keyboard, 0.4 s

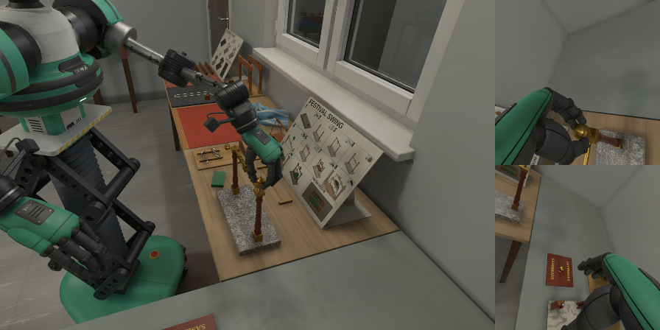R -305 439 335, 0 100 0, 99 0 -15, 96, tips 15 -12 123, 21 106 124, 4 106 125, -13 107 122, -28 104 102. L 38 459 582, -4 100 2, -84 -5 53, 17, tips 15 -30 124, 24 -62 125, 6 -63 125, -11 -43 56, -22 -42 51. Base. Camera 697, 1 58 82, 100 -1 0

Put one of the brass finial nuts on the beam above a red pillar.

L> f10 i1 j1 x15
